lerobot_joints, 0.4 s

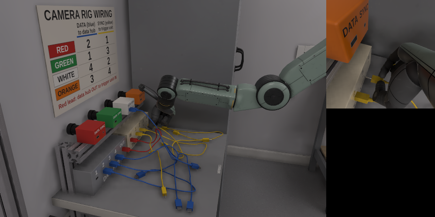R joints -21 41 55 -33 -81 110, 799 161 38, 36 21 -91, 20 -97 -14, 0, tips 22 42 128, 25 68 131, 8 54 76, -14 51 68. Torso joints 631. Camera 196 963 512, 53 -77 -36, -83 -56 0
{"j1.pos": -21.1, "j2.pos": 40.9, "j3.pos": 54.7, "j4.pos": -32.7, "j5.pos": -81.4, "j6.pos": 109.6, "grip.pos": 0, "thumb_x.pos": 22.1, "thumb_y.pos": 41.8, "thumb_z.pos": 128.2, "index_x.pos": 25.4, "index_y.pos": 67.6, "index_z.pos": 130.8, "middle_x.pos": 8.2, "middle_y.pos": 53.7, "middle_z.pos": 76.3, "ring_x.pos": -14.2, "ring_y.pos": 51.4, "ring_z.pos": 67.5, "t1.pos": 630.8}

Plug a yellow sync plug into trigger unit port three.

{"j1.pos": -21.0, "j2.pos": 42.2, "j3.pos": 52.1, "j4.pos": -32.8, "j5.pos": -80.2, "j6.pos": 110.2, "grip.pos": 0, "thumb_x.pos": 23.3, "thumb_y.pos": 50.0, "thumb_z.pos": 124.4, "index_x.pos": 26.6, "index_y.pos": 58.4, "index_z.pos": 125.9, "middle_x.pos": 8.2, "middle_y.pos": 53.7, "middle_z.pos": 76.2, "ring_x.pos": -13.8, "ring_y.pos": 51.0, "ring_z.pos": 67.7, "t1.pos": 630.9}
